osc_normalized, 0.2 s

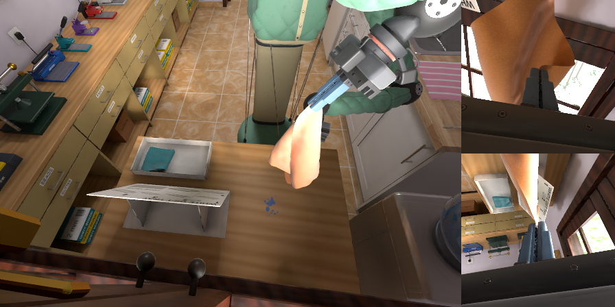R 824 10 544, 22 -58 -78, 96 27 7, 2. L 788 44 305, 97 -26 0, 26 97 -1, 2. Base. Camera 1157 -110 868, -52 -11 -85, -12 99 -5

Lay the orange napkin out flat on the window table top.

[0.000, 0.000, 0.000, 0.000, 0.000, 0.000, 1.00, 0.000, 0.000, 0.000, 0.000, 0.000, 0.000, 1.00, 0.000, 0.000, 0.000]
